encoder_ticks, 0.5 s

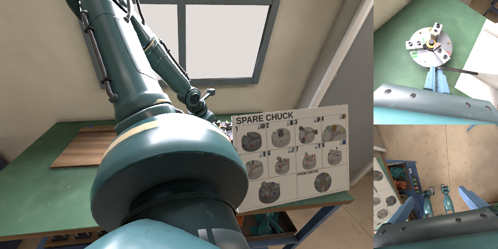R joints 107 18 -73 76 -79 115 -117, 475 -74 332, 0 0 -100, 0 -100 0, 110. L joints 25 140 -76 125 121 -5 -5, 242 581 124, 52 22 -83, 34 -94 -3, 5. Torso joints 361. Base. Head 80 34. Camera 46 87 488, 15 82 -56, 98 -18 0
3263,2252,1222,2915,1154,3358,721,110,2332,3642,1183,3467,3426,1995,1986,5,361,0,0,2048,2954,2432

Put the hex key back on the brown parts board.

3263,2251,1222,2914,1154,3359,721,110,2272,3646,1094,3353,3586,1642,2021,0,361,0,0,2048,2954,2432
